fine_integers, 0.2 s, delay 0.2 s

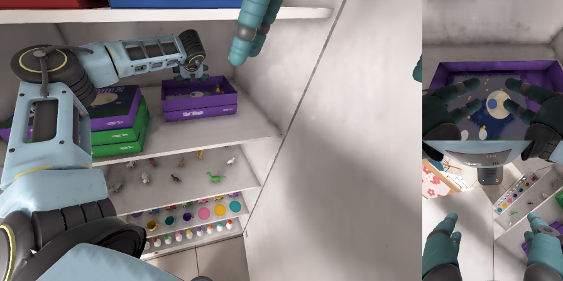R 282 43 328, 0 0 -100, 0 100 0, 112, tips 19 -66 131, 19 66 131, -19 66 131, -19 -66 131. L 628 471 121, 56 52 -65, 68 -73 0, 33, tips 19 25 110, 19 -24 109, -19 -24 109, -19 25 109. Camera 123 47 358, 62 40 -67, 54 -84 0
28229,4296,32848,6,-31400,30,11170,1858,-6585,13116,1857,6568,13122,-1857,6568,13122,-1857,-6569,13122,62759,47123,12093,-24208,-9553,-11265,3320,1857,2494,10963,1857,-2446,10911,-1857,-2446,10932,-1857,2469,10938

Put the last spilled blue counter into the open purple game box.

28239,4259,32949,9,-31404,11,11170,1858,-6583,13116,1857,6567,13123,-1857,6567,13123,-1857,-6567,13123,61988,47852,12470,-23732,-9931,-11252,3339,1857,2499,10956,1857,-2410,10896,-1857,-2430,10900,-1857,2416,10936
